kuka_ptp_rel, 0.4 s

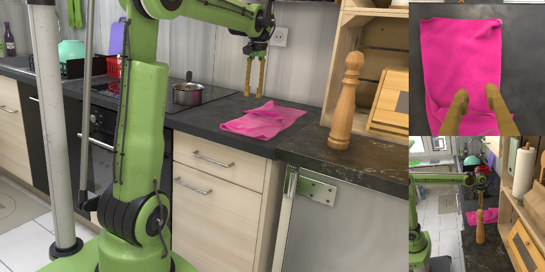R joints -4 7 97 0 90 -9, 667 37 1016, -1 -1 -100, -22 98 0, 26. Torso joints 17. Camera -431 -527 1312, 76 54 -36, 59 -81 5

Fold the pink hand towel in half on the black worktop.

PTP_REL {A1 -4.19, A2 8.15, A3 -0.20, A4 -0.34, A5 -0.16, A6 -20.09}
